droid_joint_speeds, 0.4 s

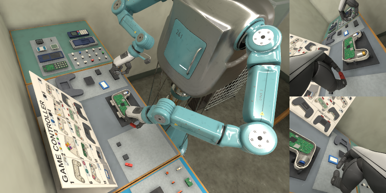R joints 42 42 -85 133 6 -103 101, 330 -160 68, 0 0 -100, 95 -32 0, 0, tips 17 36 106, 18 58 108, 7 44 74. L joints 48 47 -71 108 59 -47 -4, 411 123 63, 0 0 -100, -49 87 0, 14, tips 16 -26 124, 15 -67 125, 6 -44 66. Torso joints 409. Base. Camera 687 462 756, -44 -49 -76, -84 52 15

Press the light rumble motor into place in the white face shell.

[0.00, 0.00, 0.00, 0.00, 0.00, 0.00, 0.00, 1.00, 0.000, 0.000, 0.000, 0.000, 0.000, 0.000, 0.000, 0.000, 0.000, 0.24, -0.41, -0.12, -0.45, 0.58, -0.15, -0.90, 1.00, 0.000, 0.000, 0.000, 0.000, 0.000, 0.000, 0.000, 0.000, 0.000, 0.000, 0.000, 0.000, 0.000]
